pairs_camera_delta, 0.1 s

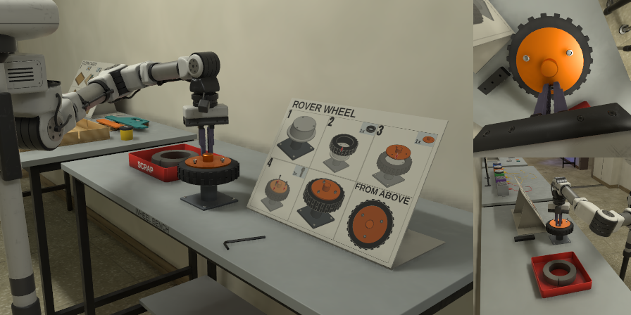R -78 -17 1305, 2 97 25, -97 8 -24, 8. Base. Camera 438, 0 -97 -25

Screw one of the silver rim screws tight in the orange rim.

position x=-1 y=+1 z=+1 rotation rx=+0.7 ry=+30.0 rz=+7.8 grip=-8 | base forward=+0 left=+0 turn_left=+0.0
